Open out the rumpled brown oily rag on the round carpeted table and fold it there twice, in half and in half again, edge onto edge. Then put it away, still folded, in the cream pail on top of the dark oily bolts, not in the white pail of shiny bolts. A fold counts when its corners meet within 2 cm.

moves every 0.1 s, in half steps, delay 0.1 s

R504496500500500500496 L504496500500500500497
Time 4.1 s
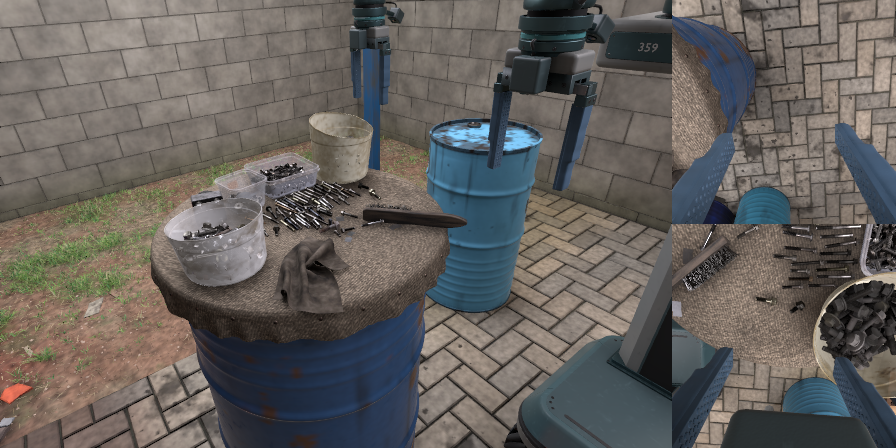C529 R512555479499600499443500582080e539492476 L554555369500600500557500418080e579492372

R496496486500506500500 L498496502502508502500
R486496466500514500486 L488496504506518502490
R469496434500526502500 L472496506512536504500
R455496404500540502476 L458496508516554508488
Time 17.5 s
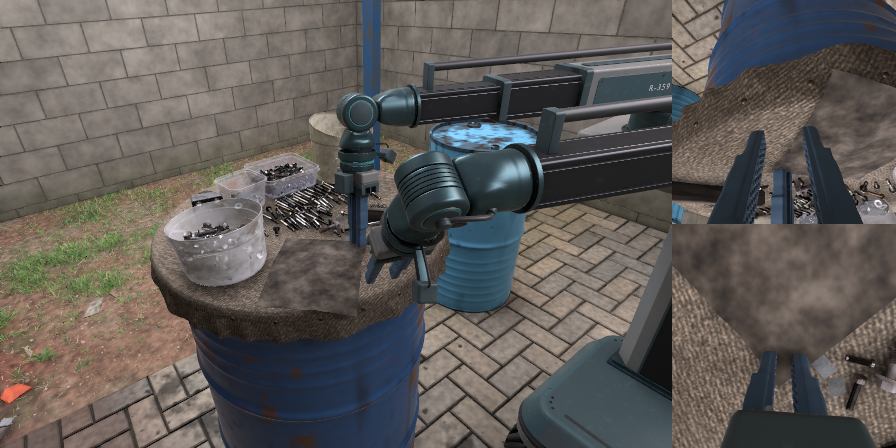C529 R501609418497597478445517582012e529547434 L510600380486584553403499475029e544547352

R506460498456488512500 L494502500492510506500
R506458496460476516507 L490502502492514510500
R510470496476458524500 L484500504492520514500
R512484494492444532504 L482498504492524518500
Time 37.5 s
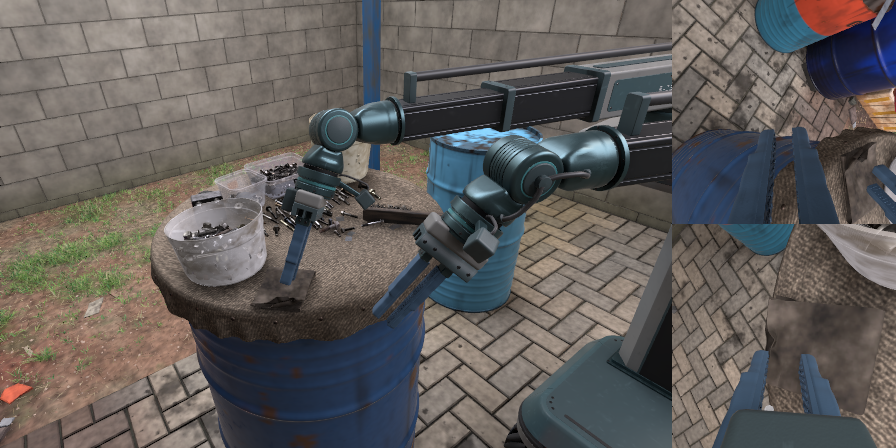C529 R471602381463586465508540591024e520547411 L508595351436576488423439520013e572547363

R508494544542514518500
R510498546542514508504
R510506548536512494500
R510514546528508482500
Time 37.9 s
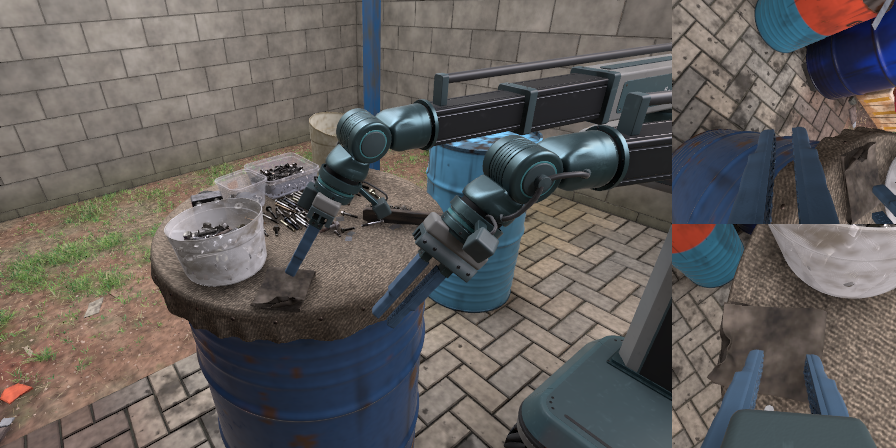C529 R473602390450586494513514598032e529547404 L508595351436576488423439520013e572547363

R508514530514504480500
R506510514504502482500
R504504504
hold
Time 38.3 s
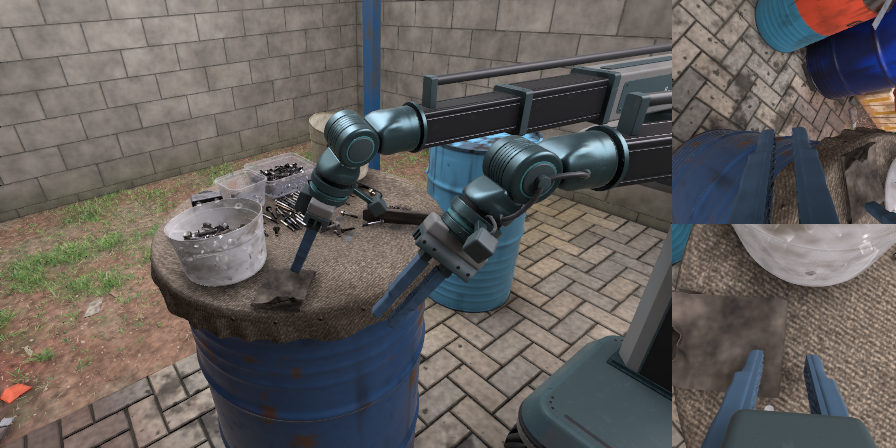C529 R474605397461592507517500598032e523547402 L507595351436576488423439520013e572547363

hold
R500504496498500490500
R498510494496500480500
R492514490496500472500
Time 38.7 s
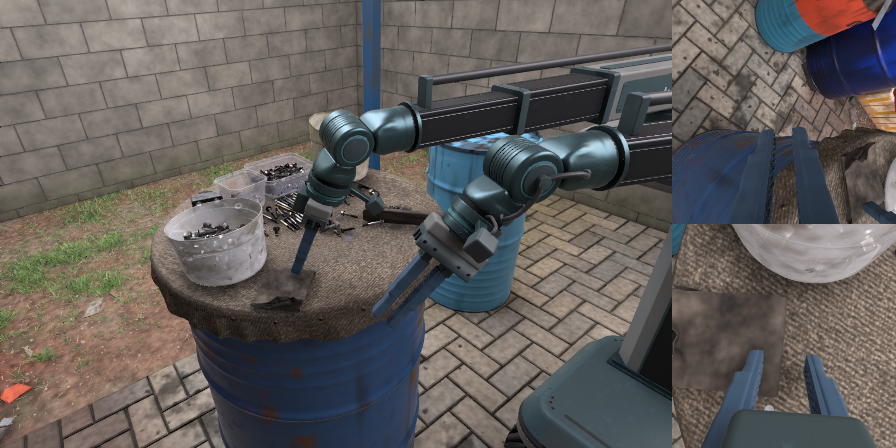C529 R474606397465593506517500598032e521547402 L508595351436576488423439520013e572547363

R492514488494500468500
R494510490494500466500
R500506496494500468500
R500502498496500474500
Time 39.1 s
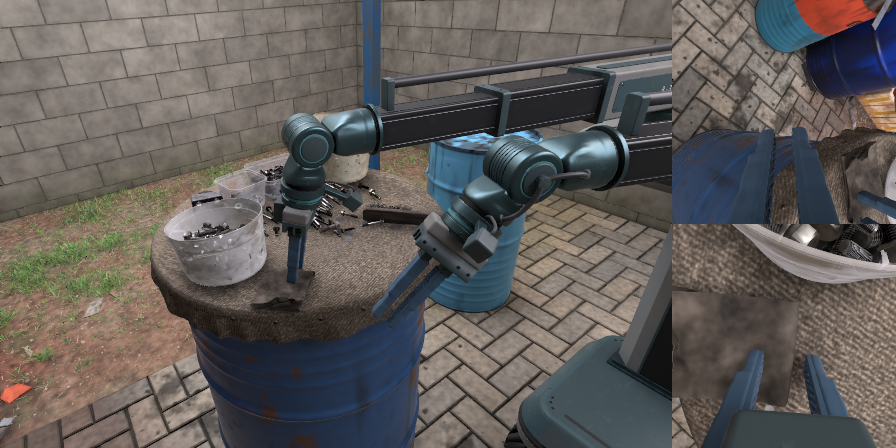C529 R473610395486599503517500598031e506547402 L508595351436576488423439520013e572547363

R500500498498500482495
R500500496
R500500492502500498489
R500500490
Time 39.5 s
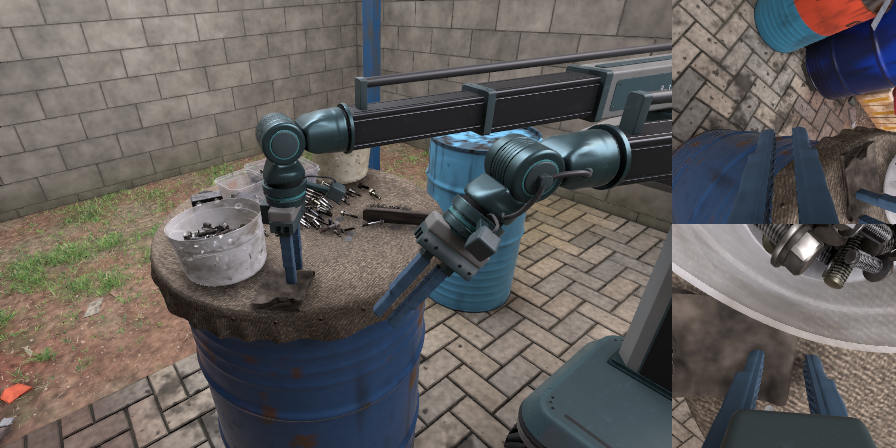C529 R472610395499600499517501598031e498547403 L508595351436576488424439520013e572547363

R500500488502500500483
R500500494
R502500498502500500494
R500500496
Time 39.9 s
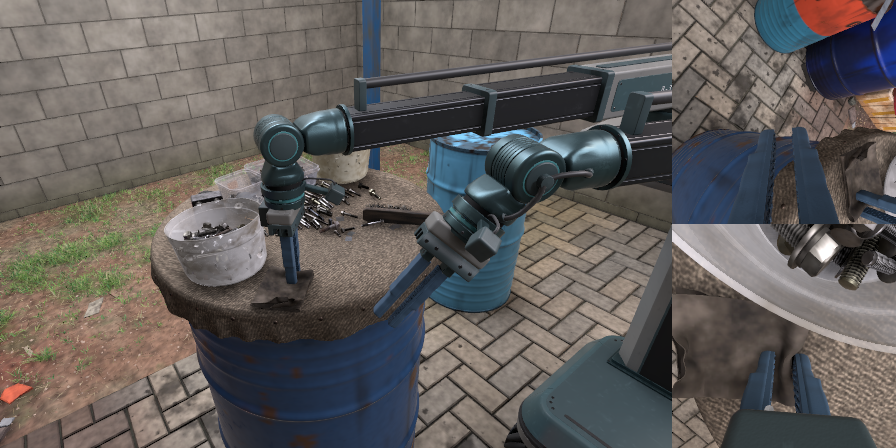C529 R472610393499600499517501598014e497547402 L508595351436576488424439520013e572547363

R500500498504500500495
R500500496504500500495
R500500494
hold
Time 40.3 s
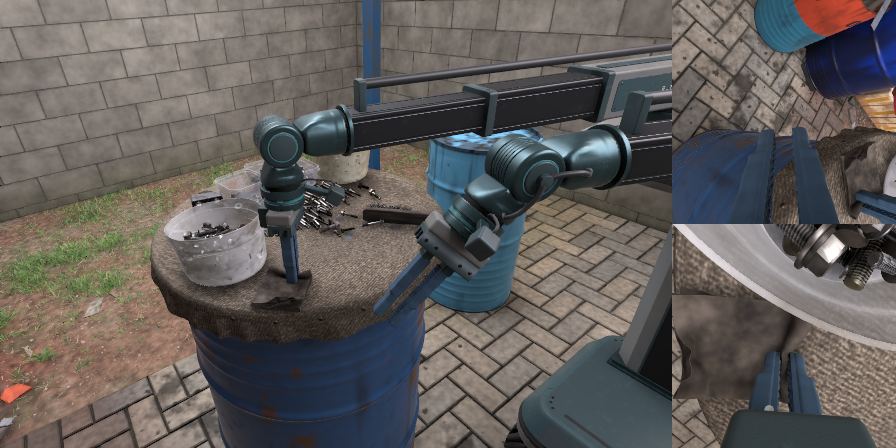C529 R472610392499600500517501598006e497547401 L508595351436576488424439520013e572547363

hold
R500500496500500500500
R500496496 L498496498
R500484496500500500490e500484496 L498484500e498484502
R500466496e500468496 L500468500e500468502
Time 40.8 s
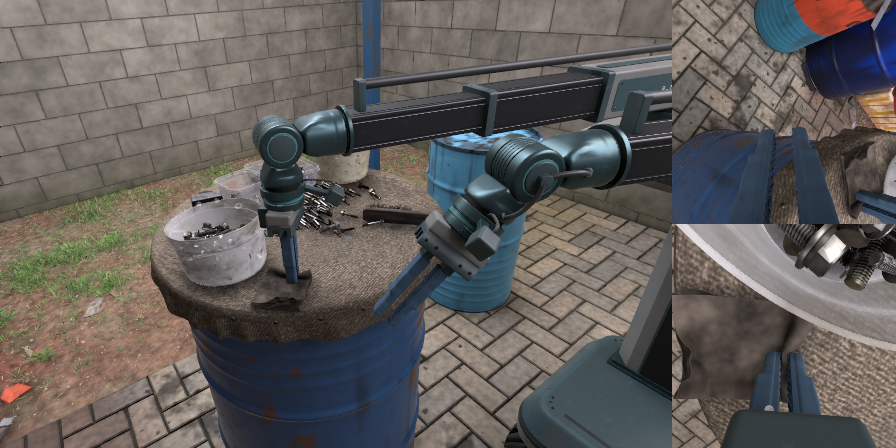C529 R472610392499600500518500598004e497547401 L508595351436576488424439520013e572547363

R502448500e500456498 L504448500e502456502
R504434502e502452500 L506436500e506452502
R504434502e500452500 L504434500e506452502
R504436500e500454498 L502440500500500498500e502454502
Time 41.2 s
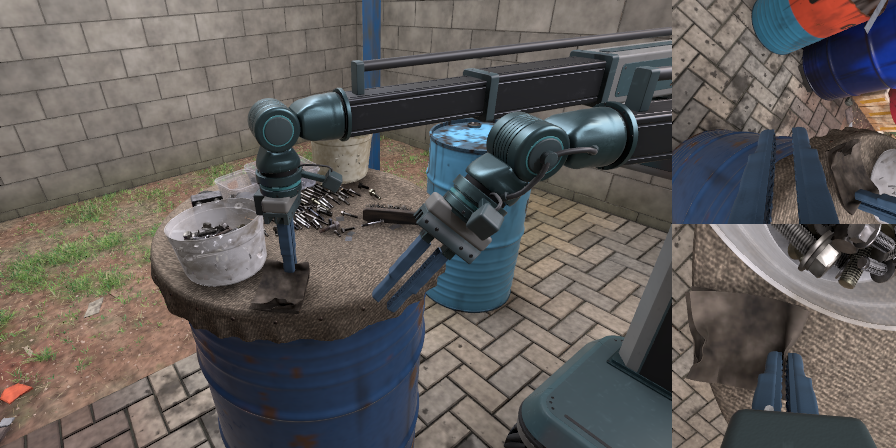C529 R472602391499600500518500598003e497539400 L508587351436575488424438520013e573539363

R502436500e498454498 L502442500e500454500
R502434500e498454498 L502442500e500454500
R502436500e498454498 L502442500e500454500
R502436500e498454498 L502444500e498454500
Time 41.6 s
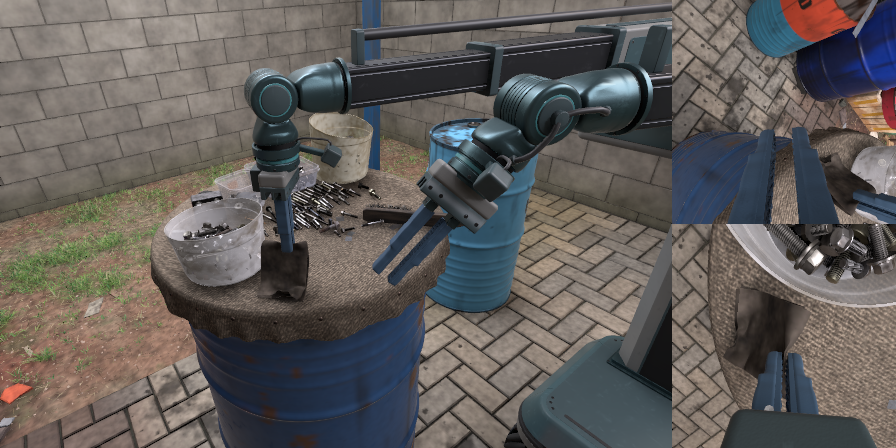C529 R472592391499600500518500598003e497529400 L508576351435575487424438520013e573529363

R502444500e498454498 L502450500e494454498
R502456500e498462498 L502464500e492462498
L502480500
hold
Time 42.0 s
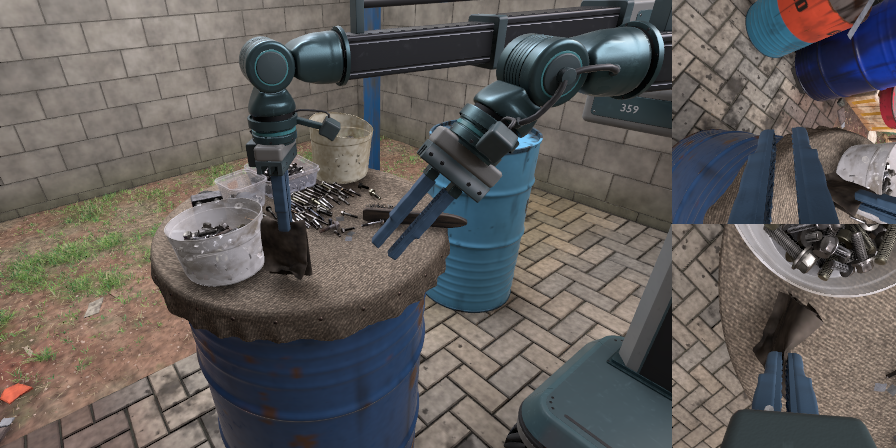C529 R472583391499600500518500598003e497520400 L507567351436576488423439520013e572520363

hold
hold
R504494500 L504496500
hold
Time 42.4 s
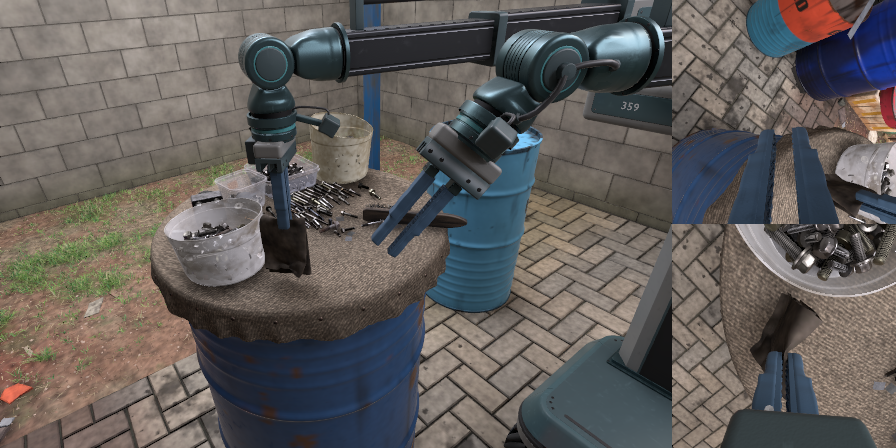C529 R472582391499600500518500598003e497519400 L507567351436576488423439520013e572519363

hold
hold
hold
hold
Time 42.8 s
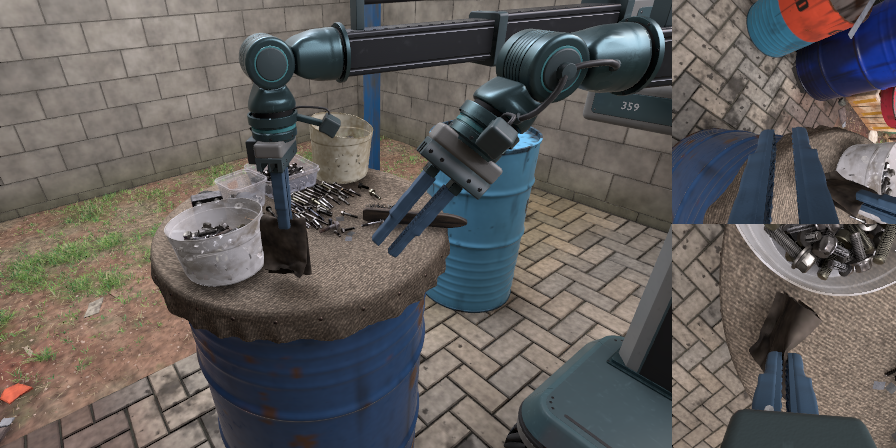C529 R472582391499600500518500598003e497519400 L508567351436576488423439520013e572519363

hold
hold
hold
R504494500492500498500
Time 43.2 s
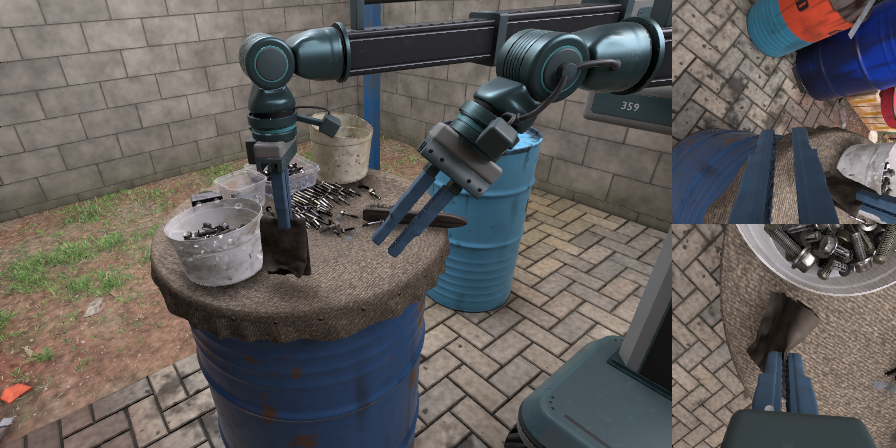C529 R472582391499600500518500598003e497519400 L508567351436576488423439520013e572519363

R504494502484500494500
R508490510472500488500
R514482514462500486500
R522474524454502484500
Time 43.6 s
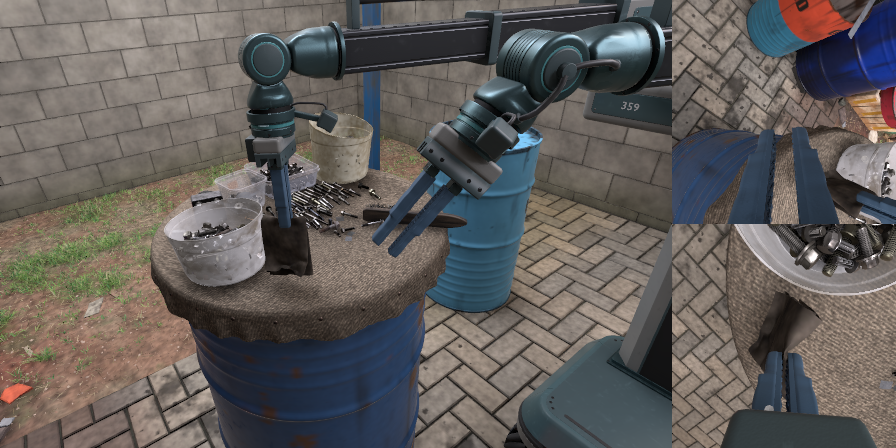C529 R472582392503599489518510598003e496519407 L508567351436576488423439520013e572519363

R530464532454502484500
R534456542454500486500
R537448550454500488500
R541440564454502488500
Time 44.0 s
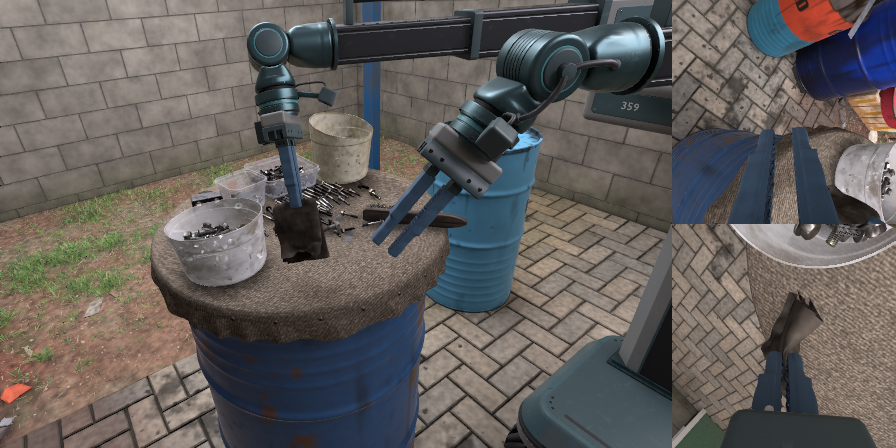C529 R477576399513590458521539590003e495519429 L508567351436576488423439520013e572519363

R541432574452502490500
R539428584454504494500
R537428590456504496500
R531430596460504500500
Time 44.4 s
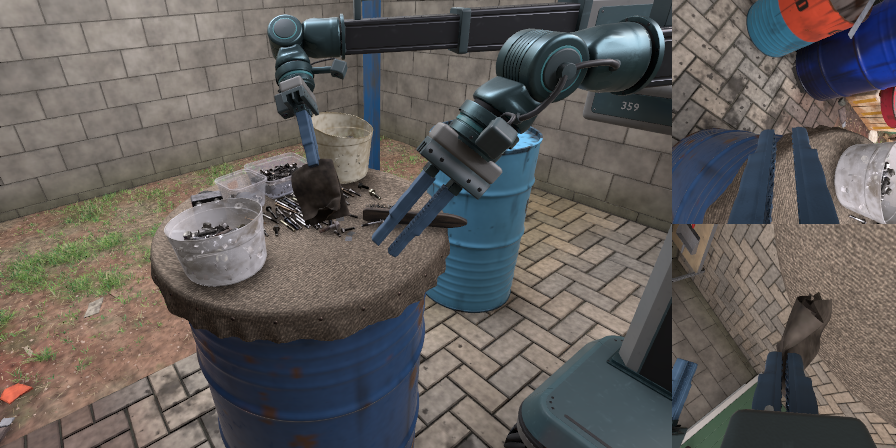C529 R485564414517570431526564572003e501519457 L507567351436576488423439520013e572519363

R527432602462506504500
R521438606466508508500
R519442608470508510500
R513450610474508512500
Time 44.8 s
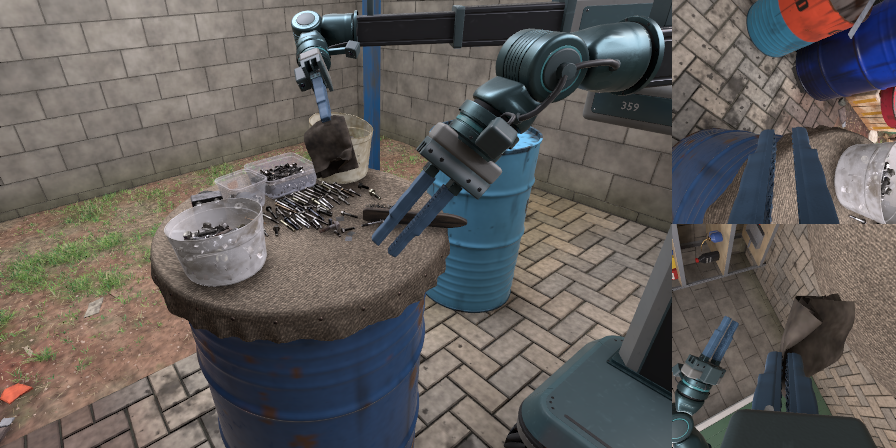C529 R490551435512550414526582551003e509519485 L507567351436576488423439520013e572519363

R511456614480510514500
R509466616484512516500
R509474618490512518500
R509482618494512518500
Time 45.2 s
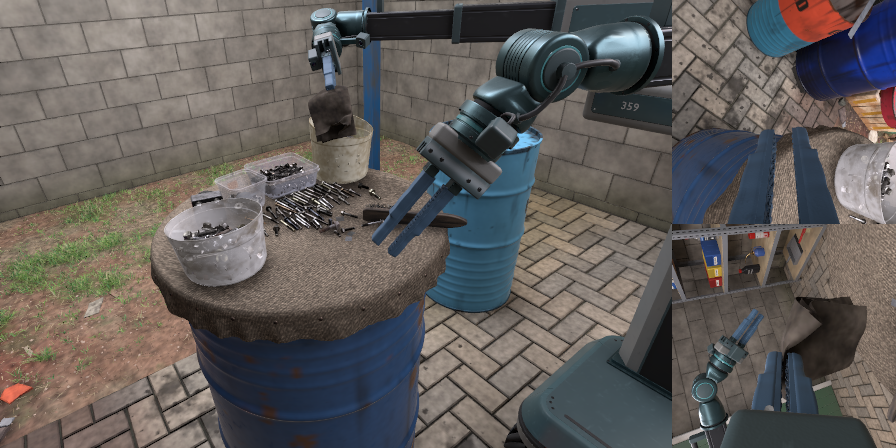C529 R492543460501537407521591536003e516519509 L507567351436576488423439520013e572519363

R511490620498514518500
R515494616502514518500
R517496608502512518500
R515496584502508514500
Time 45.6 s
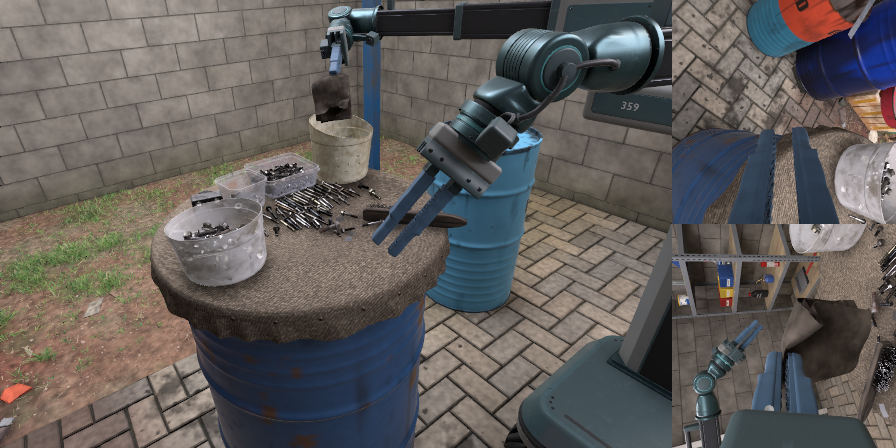C529 R493541485488534407512594533003e525519531 L507567351436576488423439520013e572519363

R511496554502506508500
R508496524
hold
hold
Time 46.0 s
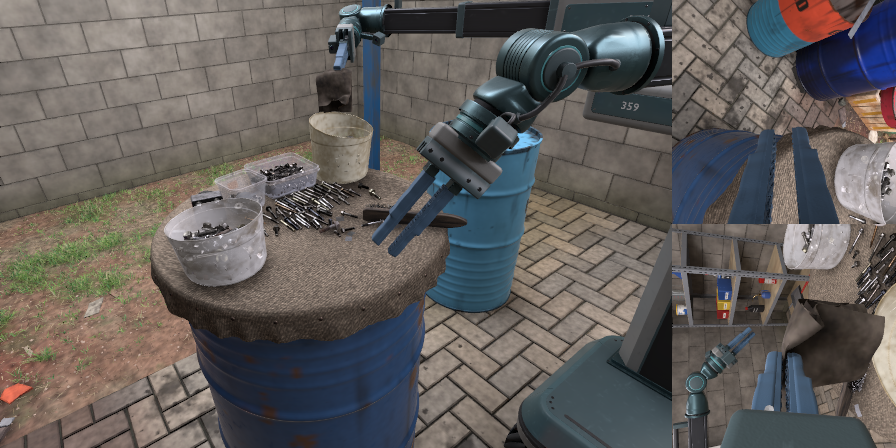C529 R495541498481534408507594534003e530519542 L507567351436576488423439520013e572519363

hold
hold
hold
hold
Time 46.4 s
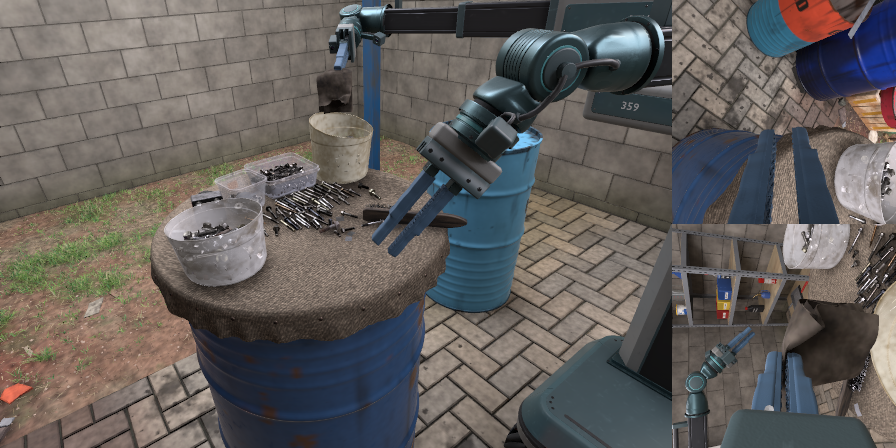C529 R496541498481534408507594534003e530519542 L507567351436576488423439520013e572519363

hold
hold
hold
hold
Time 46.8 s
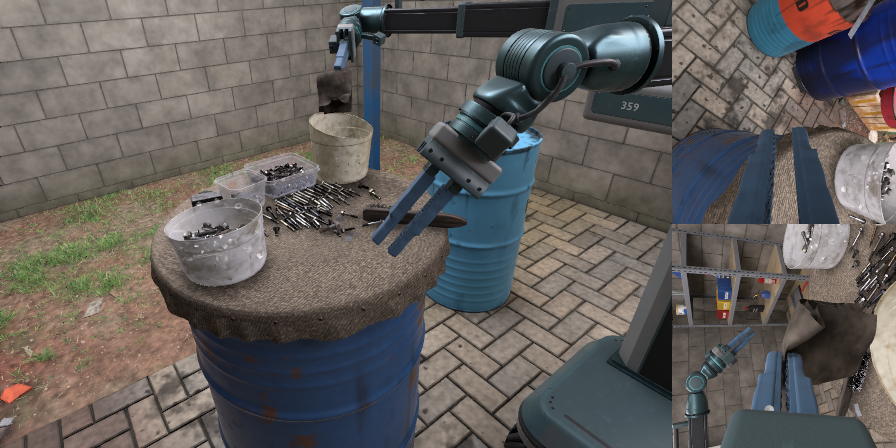C529 R495541498481534408507594534003e530519542 L507567351436576488423439520013e572519363

hold
hold
hold
hold
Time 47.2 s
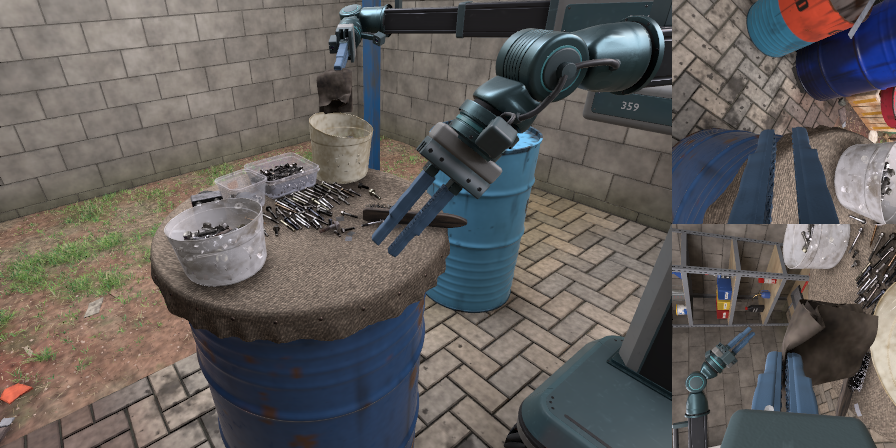C529 R495541498481534408507594534003e530519542 L507567351436576488423439520013e572519363

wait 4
R504510504508500500500
R504526508516500498500
R504546512526500496500
R504560512534500494500
R504568506538500494500
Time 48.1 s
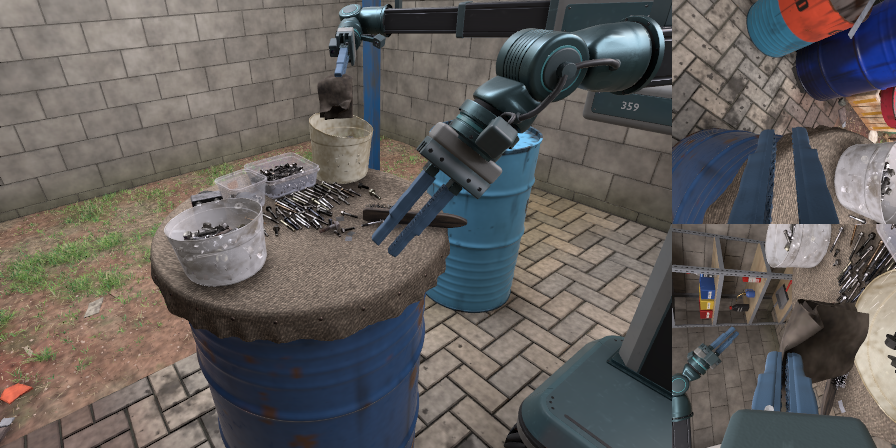C529 R496547499481543412509590542003e530519541 L507567351436576488423439520013e572519363

R504568500540500492500
R504566502542500492500
R506564510542500492500
R508560522542500492500
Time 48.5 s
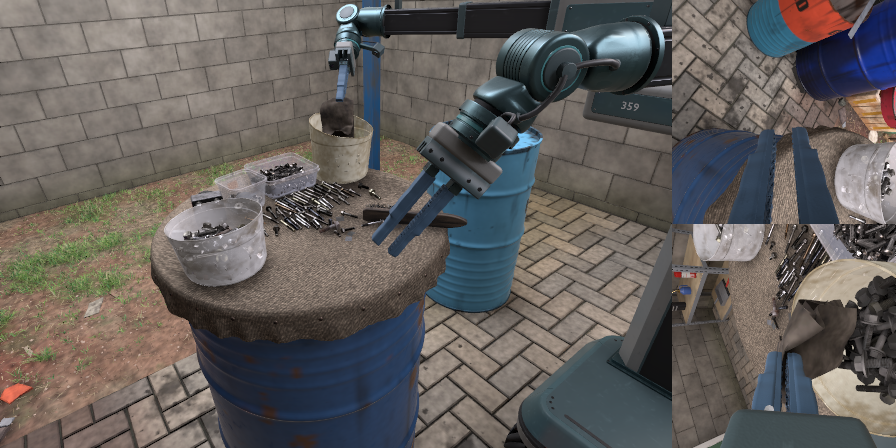C529 R496561500485567427513575565003e529519533 L507567351436576488423439520013e572519363

R508554530542500492500
R508548532542500492500
R508542528544500492500
R508536520544500492500
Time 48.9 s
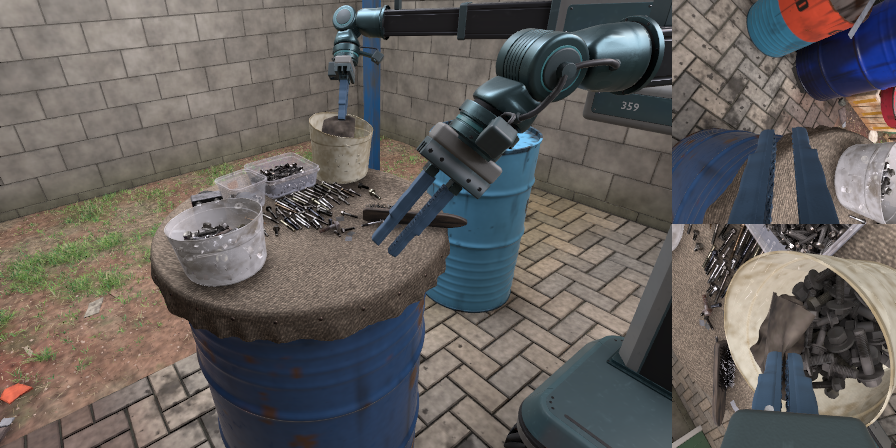C529 R497573505489586450517551584003e528519526 L507567351436576488423439520013e572519363

R506528516542500492500
R504520512540500494500
R504512510536500494500
R504506506528500496500
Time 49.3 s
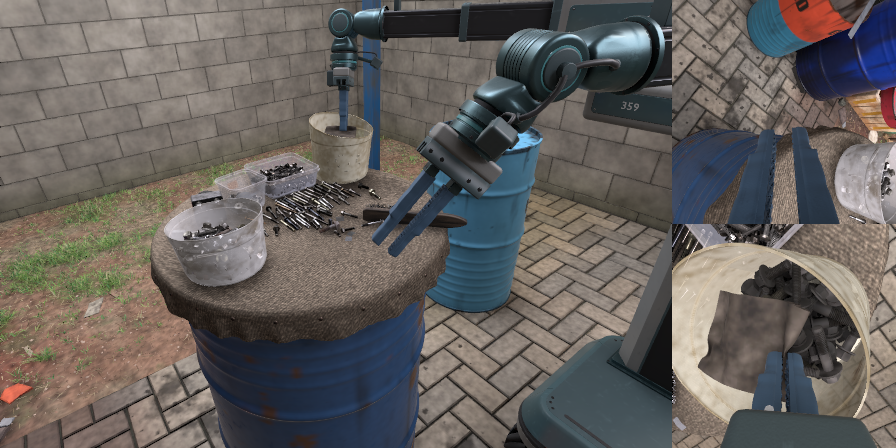C529 R497581509495597477519524595003e526519514 L507567351436576488423439520013e572519363

R504500504518500496500
hold
hold
hold
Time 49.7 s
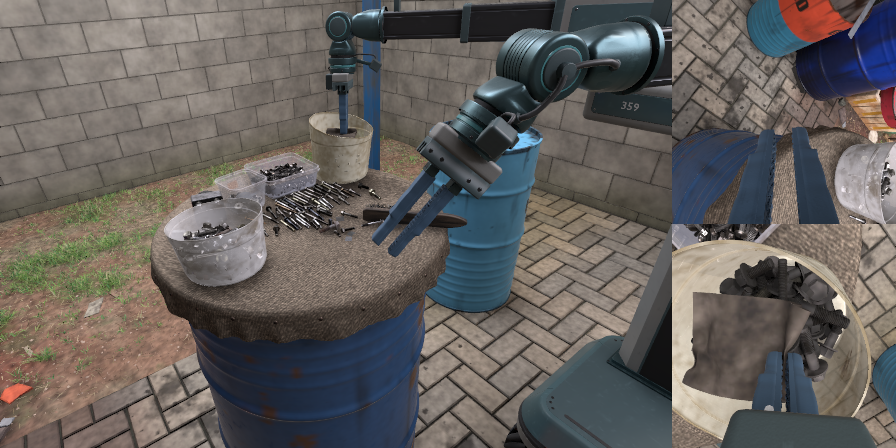C529 R498582510498600491520509598003e524519507 L507567351436576488423439520013e572519363

hold
R502494496492500502500
R502490494484500504500
R502484492472500506500
R502478490464500508500
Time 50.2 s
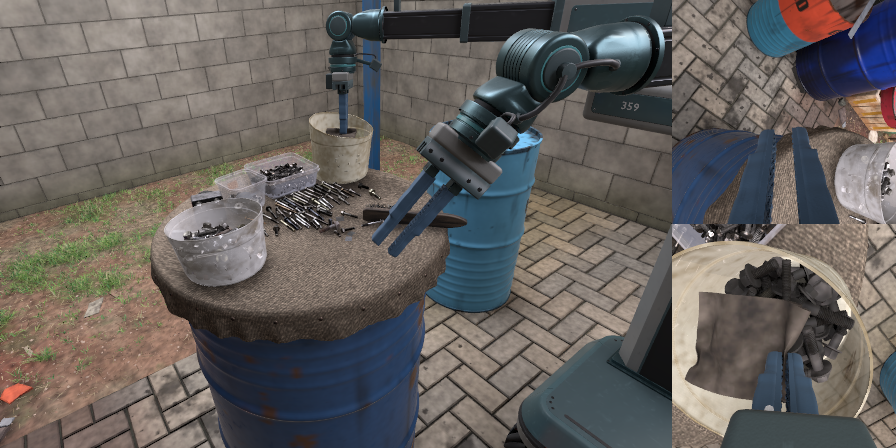C529 R498582509496599486520515597003e525519510 L507567351436576488423439520013e572519363

R500470488460500508500
R500464488460500508500
R502458490460500508500
R502450488460500508500
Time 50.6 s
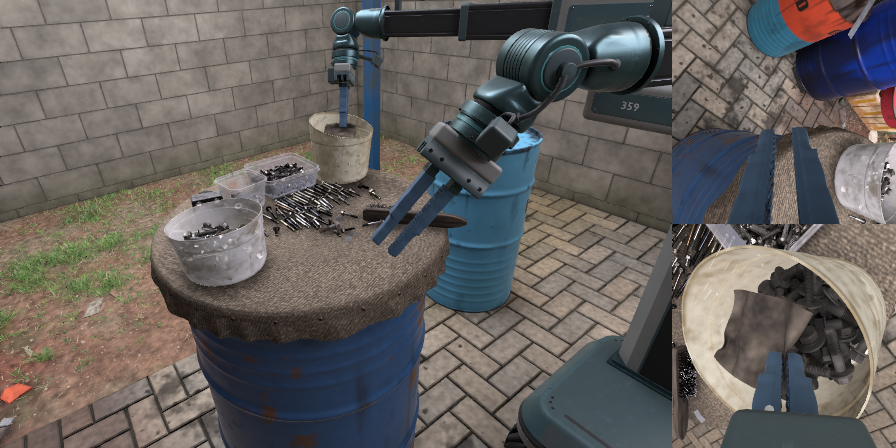C529 R497577507491591460518541589003e527519522 L507567351436576488423439520013e572519363

R500444484458500508500
R498440478460500508500
R496436470460500508500
R496436462462500508500
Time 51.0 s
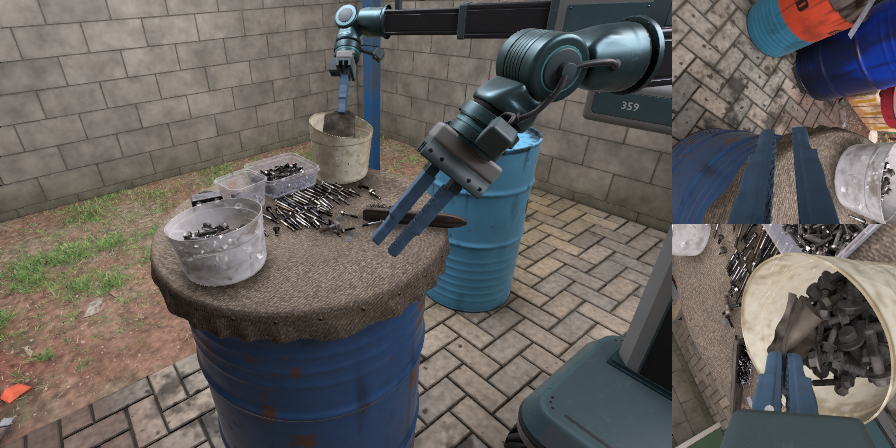C529 R497567504486575436515566574003e529519532 L507567351436576488423439520013e572519363

R494450454474500504500
R493470450486500502500
R496486458
R498492474498500502500
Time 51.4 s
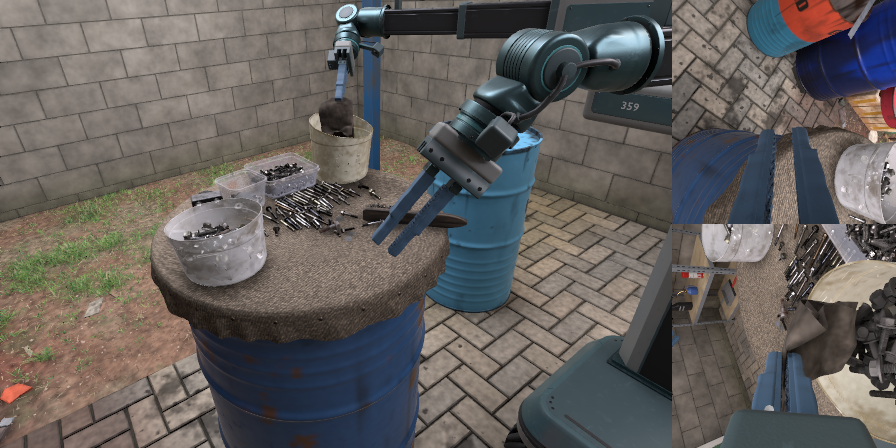C529 R495558495484561423512579560003e529519532 L507567351436576488423439520013e572519363

R500494488
hold
hold
hold
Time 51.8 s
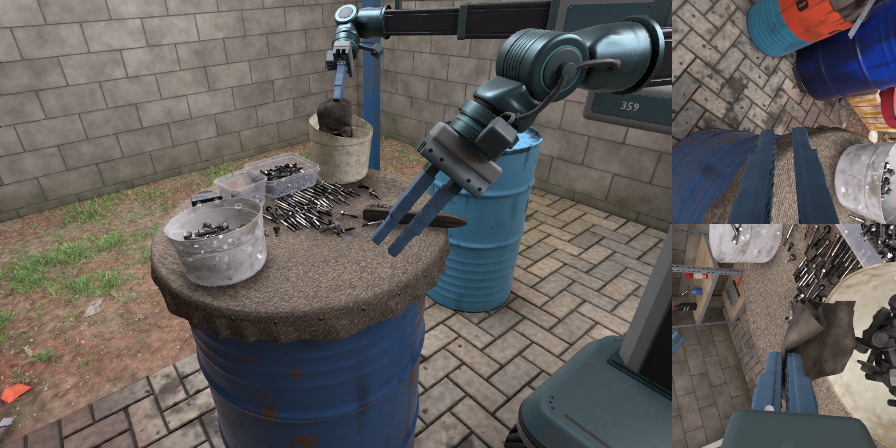C529 R494558492483561422512580559003e528519529 L507567351436576488423439520013e572519363

hold
hold
hold
hold
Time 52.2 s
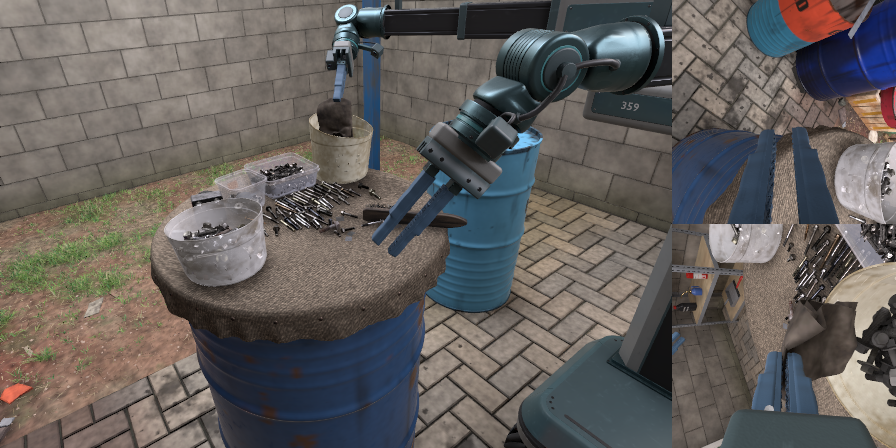C529 R494558492483561422512580559003e528519529 L507567351436576488423439520013e572519363

hold
R504508500508500498500
R504522504516500496500
R506536512524500496500
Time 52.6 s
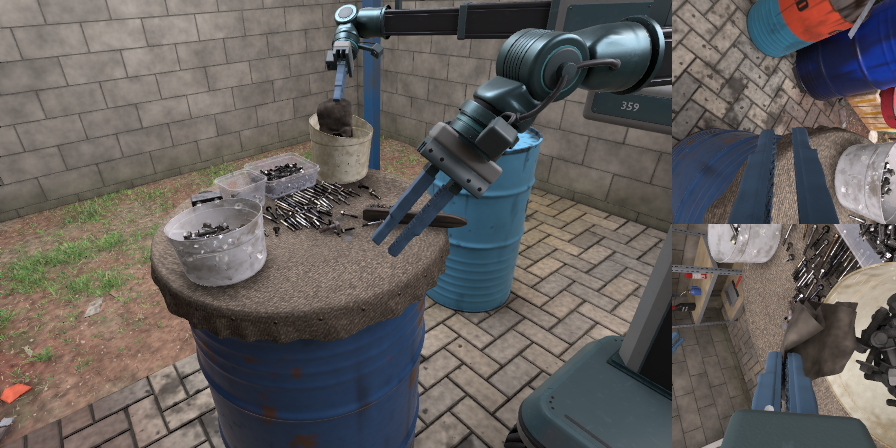C529 R494559492484562423512578561003e528519528 L507567351436576488423439520013e572519363

R508542522530500494500
R510538536530500494500
R510530546526500496500
R513530552526500496500
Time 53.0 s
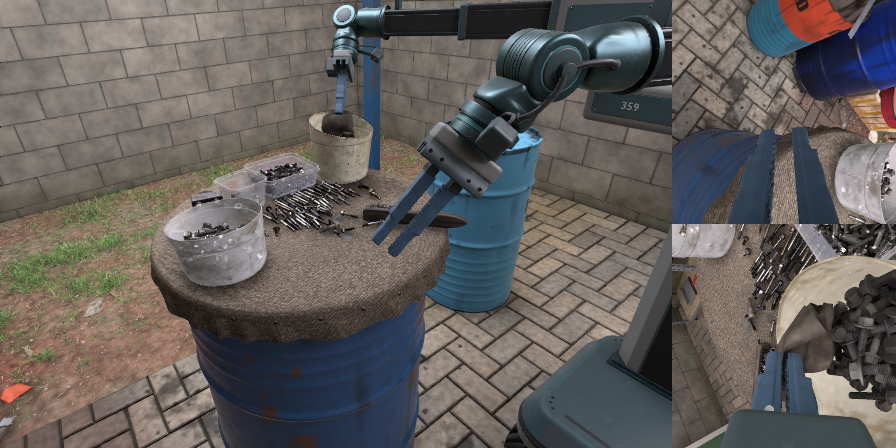C529 R495567496486576436515566574003e528519525 L507567351436576488423439520013e572519363

R515532550530500494500
R512534544534500494500
R510532538536500494500
R508530528540500492500
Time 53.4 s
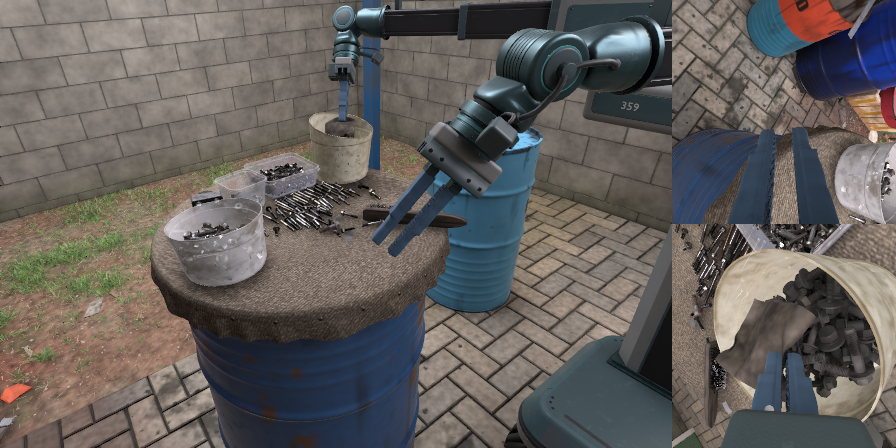C529 R497574507490587452517549586003e528519525 L507567351436576488423439520013e572519363

R506526520540500492500
R506518514538500494500
R506512512534500494500
R504504508526500496500
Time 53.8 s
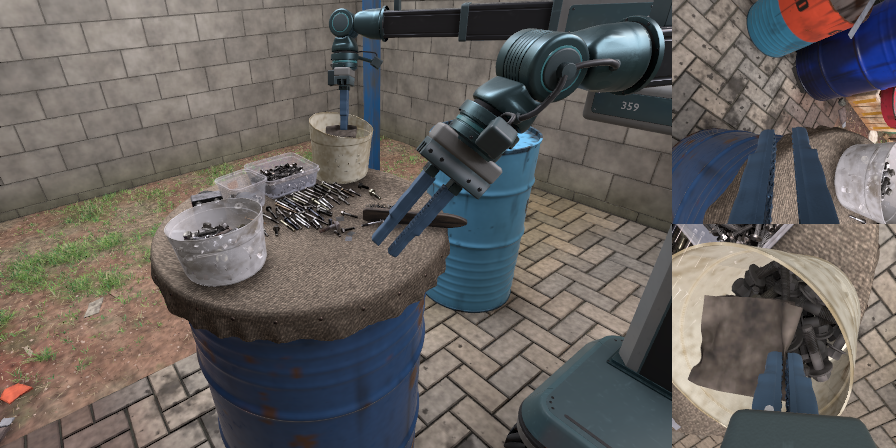C529 R498581511495597478519523595003e526519516 L507567351436576488423439520013e572519363

R504500504518500496500
R504498502
hold
hold
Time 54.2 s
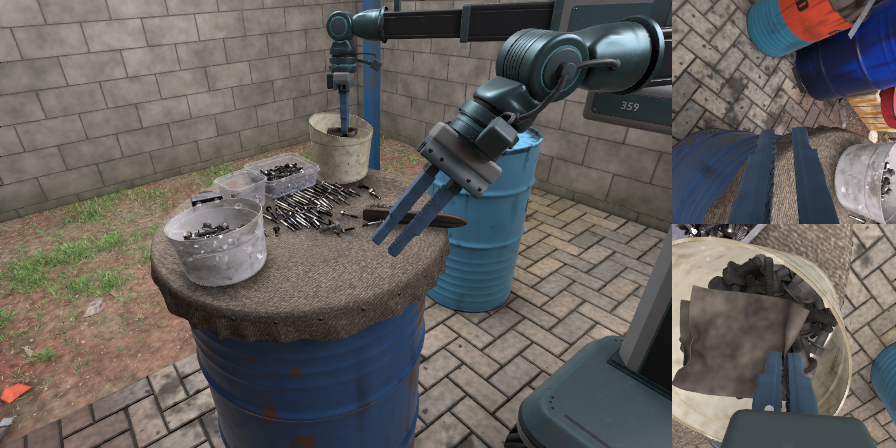C529 R498582512498600491520509598003e525519509 L507567351436576488423439520013e572519363

hold
R502496496
R502496492
R504496488
R504496486
